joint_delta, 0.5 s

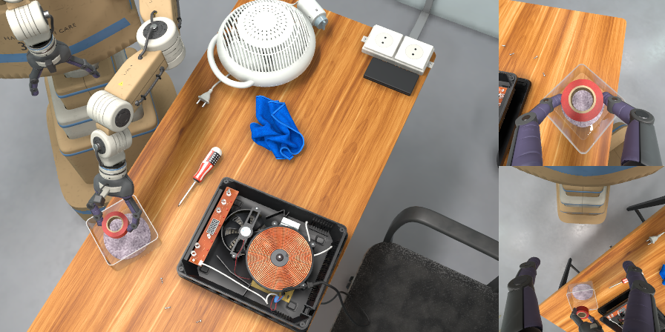R joints 150 -11 -93 82 -84 55 94, 284 4 261, 0 0 -100, 0 100 0, 126, tips 0 -74 146, 0 74 147. L joints 108 -1 -96 53 -62 -1 -153, 609 19 118, 47 -28 -84, -50 -87 1, 55, tips 0 37 146, 0 -35 146. Torso joints 337. Camera 1157 239 1488, -39 8 -92, 30 95 -4

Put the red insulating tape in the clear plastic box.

L470501488506527480500485t500486497i500520496
